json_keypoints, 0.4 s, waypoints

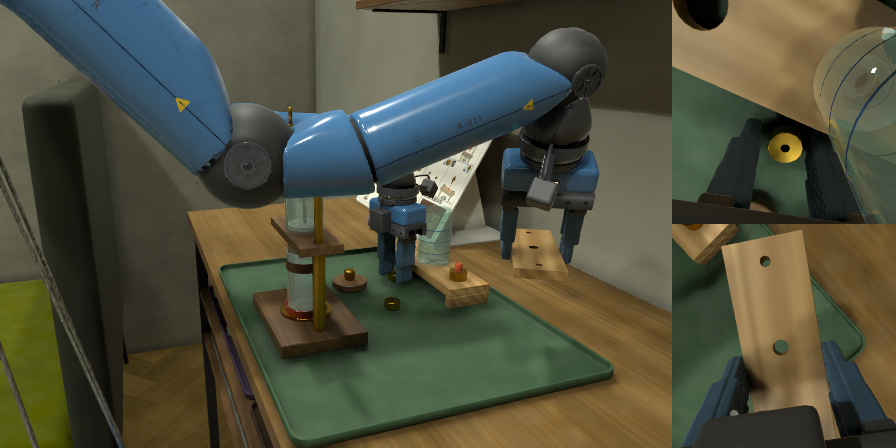R 662 -259 155, 19 29 -94, 84 -54 0, 57. L 620 36 22, 0 0 -100, 25 -97 0, 36. Base. Camera 215 -788 378, 32 90 -29, 94 -34 0
{"right": {"points": [639.5, -293.3, 268.0, 629.3, -238.2, 155.0, 694.6, -279.7, 155.4]}, "left": {"points": [619.7, 35.7, 141.9, 626.8, 8.8, 21.9, 612.7, 62.7, 21.9]}, "base": [0.0, 0.0, 0.000]}

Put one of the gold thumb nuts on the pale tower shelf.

{"right": {"points": [639.9, -293.4, 268.0, 633.9, -240.9, 155.1, 690.9, -277.1, 155.4]}, "left": {"points": [619.3, 35.3, 143.0, 622.0, 25.7, 23.0, 616.9, 45.1, 23.0]}, "base": [0.0, 0.1, 0.000]}
